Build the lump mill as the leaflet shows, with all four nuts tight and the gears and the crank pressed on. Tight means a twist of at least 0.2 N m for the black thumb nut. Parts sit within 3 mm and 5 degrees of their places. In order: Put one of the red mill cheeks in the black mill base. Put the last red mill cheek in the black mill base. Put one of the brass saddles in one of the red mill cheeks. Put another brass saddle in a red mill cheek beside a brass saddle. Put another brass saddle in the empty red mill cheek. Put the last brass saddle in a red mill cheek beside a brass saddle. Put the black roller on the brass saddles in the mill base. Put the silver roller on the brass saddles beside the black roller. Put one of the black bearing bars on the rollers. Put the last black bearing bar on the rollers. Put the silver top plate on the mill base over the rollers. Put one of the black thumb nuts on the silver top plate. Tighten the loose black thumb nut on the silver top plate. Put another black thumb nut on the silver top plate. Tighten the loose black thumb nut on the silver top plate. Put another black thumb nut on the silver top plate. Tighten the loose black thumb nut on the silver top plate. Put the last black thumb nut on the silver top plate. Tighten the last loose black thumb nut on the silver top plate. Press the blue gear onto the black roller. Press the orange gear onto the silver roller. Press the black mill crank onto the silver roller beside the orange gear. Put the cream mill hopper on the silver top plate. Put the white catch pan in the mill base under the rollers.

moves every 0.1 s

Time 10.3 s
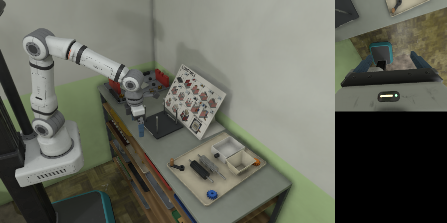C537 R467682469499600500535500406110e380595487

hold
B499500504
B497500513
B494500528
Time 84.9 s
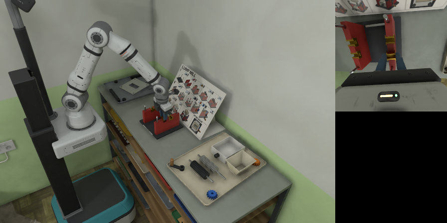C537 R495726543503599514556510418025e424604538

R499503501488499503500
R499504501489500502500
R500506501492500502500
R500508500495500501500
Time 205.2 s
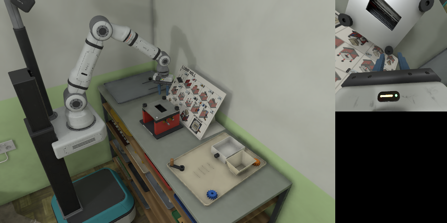C537 R494714586501600501402501522036e422604559

R489495545500480500500
R489498545500468500500
R489498541500462500500
R490499537500461500500
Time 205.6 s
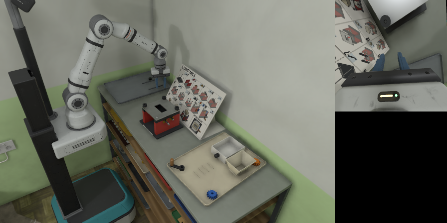C537 R490713605501600500403501477036e420605566

R491500534500461500500
R492500532500461501500
R492500531500461501500
R493500530500461500500
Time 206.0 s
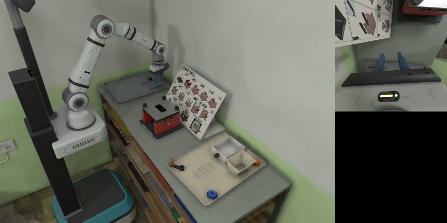C537 R487714619500600500431500428036e420607572

R492500529500461500500
R492500528500461500500
R493500527500461500500
R493500527500461501500
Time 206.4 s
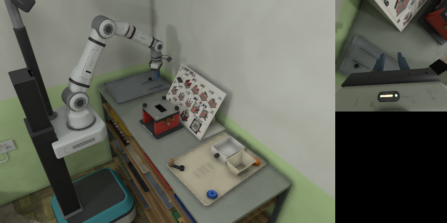C537 R484714631500600499481499402036e420609578

R493499527500461501500
R493500526500461500500
R493500526501461500500
R493500527501461500500
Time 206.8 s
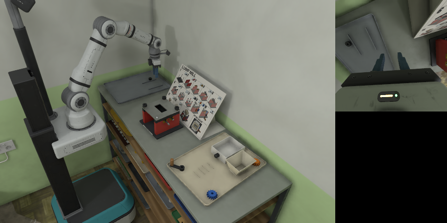C537 R481713643500600500537500407036e420612584

R493500527500461500500
R493500528500461500500
R493499528500461500500
R493500528500461500500
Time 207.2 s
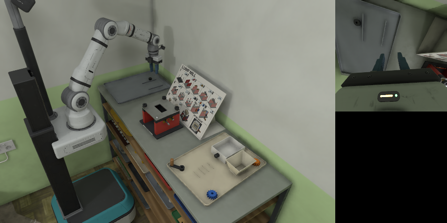C537 R477713654500600499581500442036e421616590

R493500528500461500500
R492501529500461500500
R492501530500461500500
R492501531500461500500
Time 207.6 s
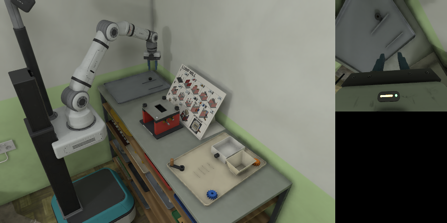C537 R474714667500600499600500495036e421621597

R492503534500461500500
R491506536500461500500
R490512538500462500500
R491516538500464500500
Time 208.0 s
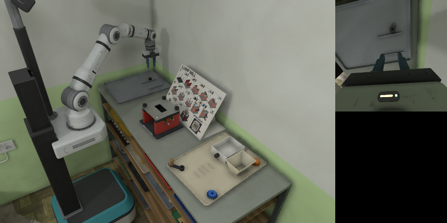C537 R470717682501600499587500549036e421629607

R491523535501475500500
R492528531501487500500
R493534523
R495538517500499500500
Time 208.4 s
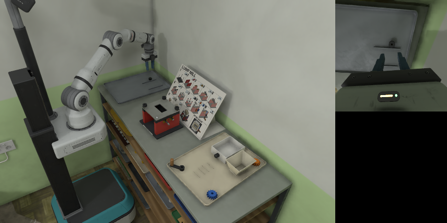C537 R467730693501600499577500564036e422642616

R497535510
R499527504
R500514501501500500500
R500505500
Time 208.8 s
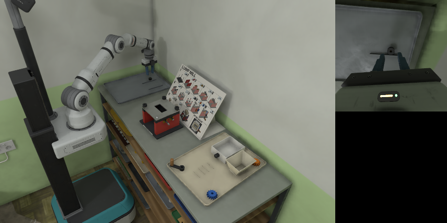C537 R467739695501600499577500564036e423649620

hold
hold
R500506499500495500500
R500513499500491500500
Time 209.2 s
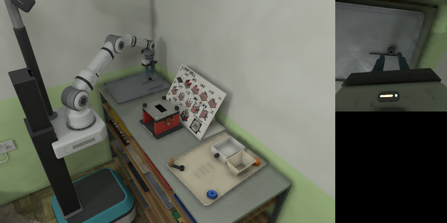C537 R467741695501600499574500567036e423649620

R500519499500489500500
R500520499500491500500
R500518499500495500500
R500515500500498500500
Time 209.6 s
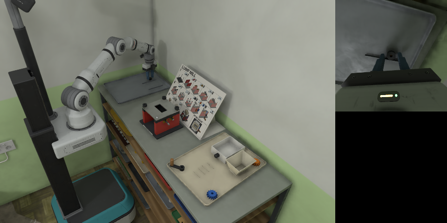C537 R467749695501600499567500575036e424653622

R500508500
hold
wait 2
R500500500500500500463
hold
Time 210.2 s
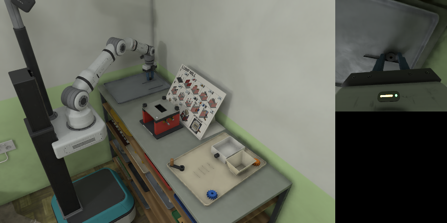C537 R467751695501600499566500575036e424654622

hold
hold
hold
hold
R500498500
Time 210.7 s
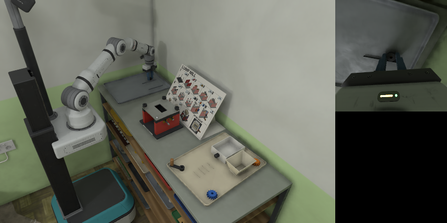C537 R467751695501600499566500575025e424654622

R500491500
R500483500
R500474500
R500469500
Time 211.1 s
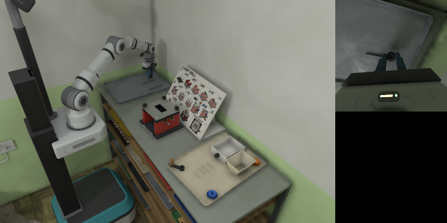C537 R467744695501600499566500575025e423651621

R500472500
R499480500
R500490500
R500496500
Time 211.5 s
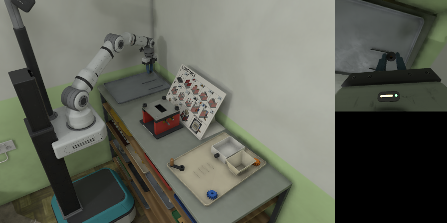C537 R467736695501600499566500575025e423647619

hold
hold
R500487498
R500473495
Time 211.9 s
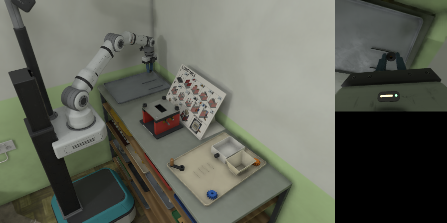C537 R467732695501600499566500575025e422646619

R501459485
R503454474
R505457459500499500500
R505467446500498500500
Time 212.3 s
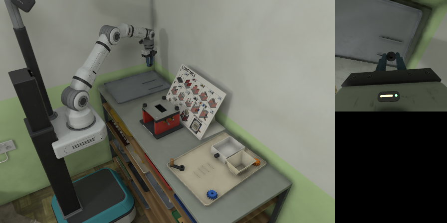C537 R468715681501600500566499576025e420631609

R507479438499497500500
R508487436499497500500
R508495435499496500500
R508498433499496500500
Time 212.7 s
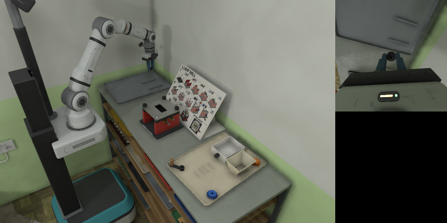C537 R471710655501600500562499579025e417615592

R509499433499496500500
R509499434499495501500
R509500434499495501500
R509500434500495500500
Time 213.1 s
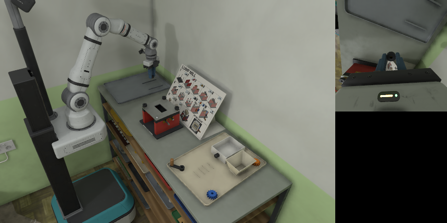C537 R474710627500600500556500583025e415606576

R509500435500495499500
R508501435499495500500
R508501435499495500500
R509501434499495500500
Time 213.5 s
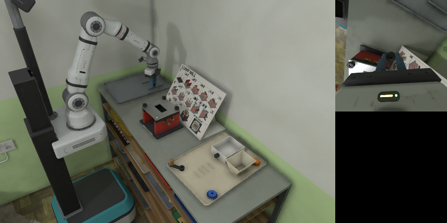C537 R478711599501600500550499587025e411601563

R509500434499496500500
R509499434499496500500
R509499434499496500500
R508500434499496500500
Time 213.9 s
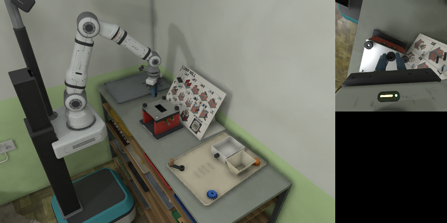C537 R481711572501600500545500589025e409598552

R509500434499496499500
R509501434499496499500
R508503438499497500500
R507506445
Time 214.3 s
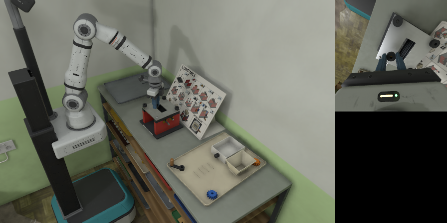C537 R483711545501600500540500592025e409597544

R506508459
R504509472
R503506486
hold
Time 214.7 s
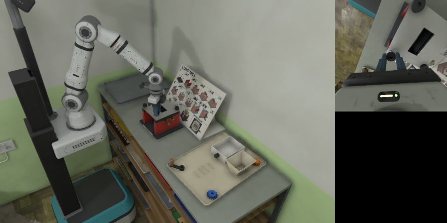C537 R485714535501600499540500592025e412599540

hold
hold
R500500500
hold
R499502500
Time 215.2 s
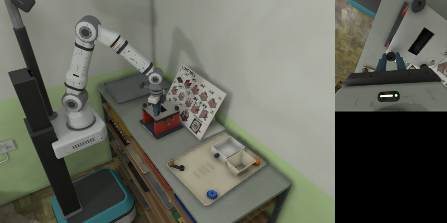C537 R485715535501600499540500592025e412599540

R499505501
R499507501
R500508501
R500507500
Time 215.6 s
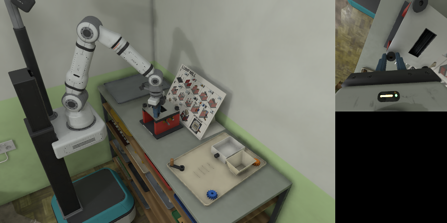C537 R484718535501600499540500592025e414599540

R500506500
R500505500500513500500
R500502500500536500500
R500502499500553500500
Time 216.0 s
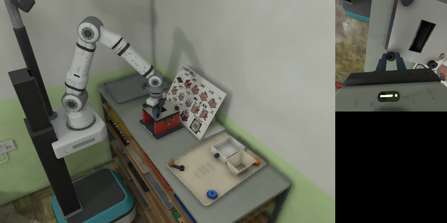C537 R484719536501600499568500574025e415600540

R500502499500559500500
R500502499500561500500
R500502499500561500500
R500502499500548500500
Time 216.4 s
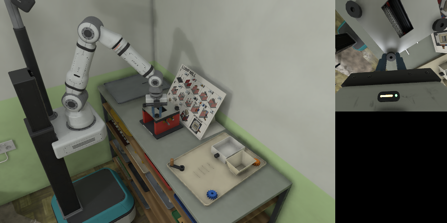C537 R485719536500600499600500498025e415600540

R500502499500525499500
hold
hold
hold
R500502499500500500514
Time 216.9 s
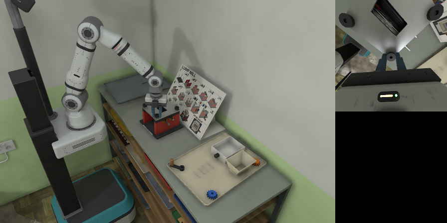C537 R485719536500600499599500485025e415599540

R500502499500500500513
hold
R500501500
hold
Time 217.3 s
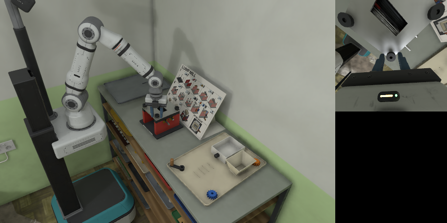C537 R485719536500600499599500485038e415600540

hold
R502501498
R505503494
R506503497
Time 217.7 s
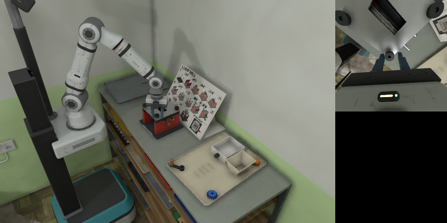C537 R486720535500600499599500485038e416600540

R505502509
R507500517
R514500516
R520500508
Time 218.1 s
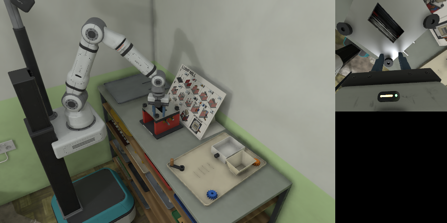C537 R488720541499600499599501485041e418601541

R524499499
R520499487
R508499480
R499499476
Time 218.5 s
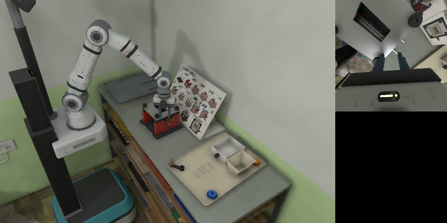C537 R495720536500600500599500485037e423603540

R493499477
R487499483
R480499491
R477499501
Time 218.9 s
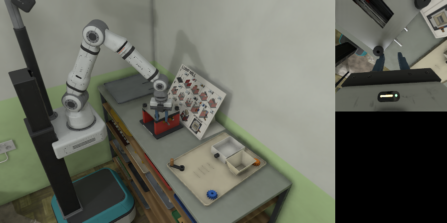C537 R490720530501600499599499485038e420602537

R481499512
R489499519
R497499525
R507499523
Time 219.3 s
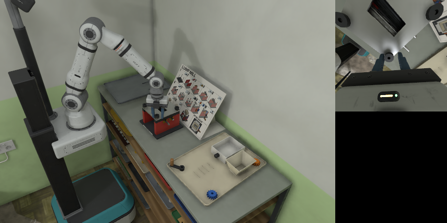C537 R486720537500600498599500486039e417600540

R512500517
R518499510
R524499501
R521499489
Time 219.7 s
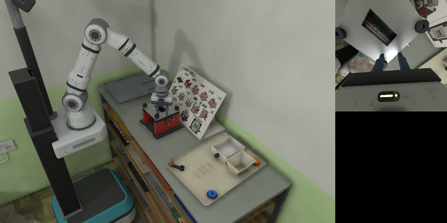C537 R493720541500600499599500485038e421602541

R510499481
R500499477
R494499476
R488499481
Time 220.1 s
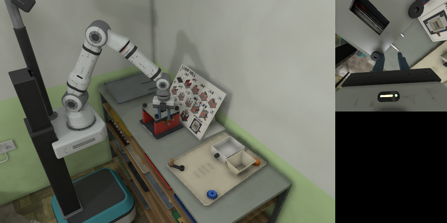C537 R495720532501600499599499485037e422603538

R481499489
R477499498
R479499510
R488499517
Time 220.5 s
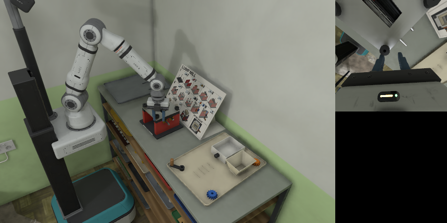C537 R487720531500600498599499486039e418601538

R496499524
R501499519
R496500505
R494499497501489500500
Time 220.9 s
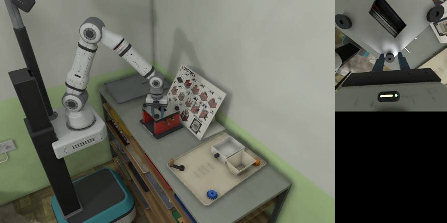C537 R485720537500600499599500487038e416600540

R496499497500467500500
R499500499500450500500
R500500501500444500500
R500500500500444500500
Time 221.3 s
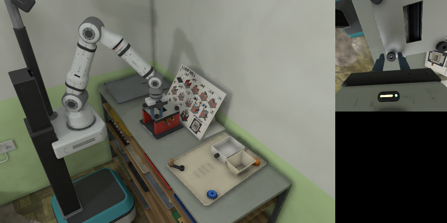C537 R484720536501600499584500554038e416600540

R500500500500444500500
R500500500500456500500
R500499500500477500500
hold
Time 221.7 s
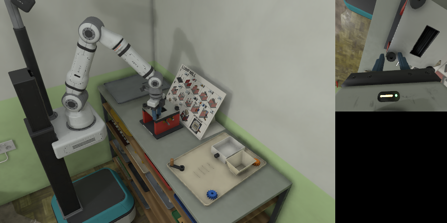C537 R484720536501600499547500588038e416600540

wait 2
R500500500500500500462
R500499500
hold
R500499500500504500500
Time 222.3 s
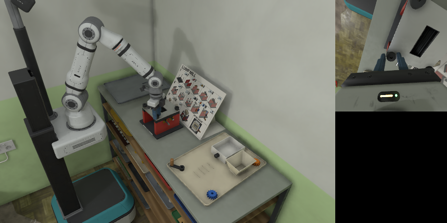C537 R484720536501600499547500588027e415600540

R500500500500525500500
R500500499500547500500
R500500499500558500500
R500500499500561500500
